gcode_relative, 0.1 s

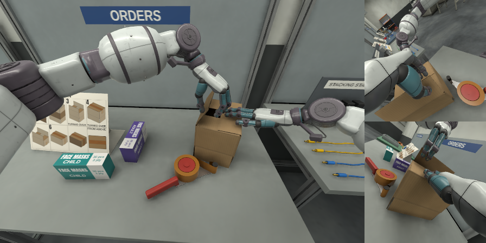R 692 -285 149, 20 31 -93, 49 79 37, 34, tips 72 128 91, 38 177 119, 5 189 126. L 693 -107 267, -1 0 -100, 40 92 -1, 36, tips 22 -30 153, 30 -86 155, 6 -86 154. Base. Head 0 38. Camera 237 0 569, 79 0 -61, 0 -100 0

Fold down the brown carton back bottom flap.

T1 G91 G1 X0.0 Y0.0 Z0.0 A0.0 B0.0 C0.0 S31.6
T1 M100 (index) -0.2 -1.4 1.5
T2 G91 G1 X-0.8 Y-1.8 Z-1.1 A0.0 B0.0 C0.0 S20.5
